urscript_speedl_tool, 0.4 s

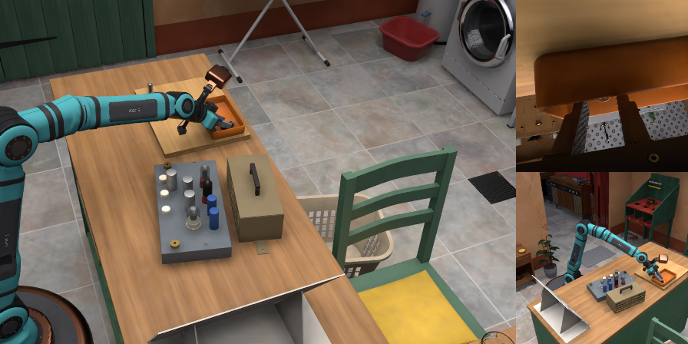R -47 1259 1618, 64 62 46, -58 0 81, 30. Base. Camera 1312, 4 67 74, 100 -5 0

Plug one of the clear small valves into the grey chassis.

speedl(in_tool([0.004, 0.167, -0.104, 0.03, 0.59, 0.15]), a=5)
rq_move(176)
set_base([0.000, 0.000, 0.000])
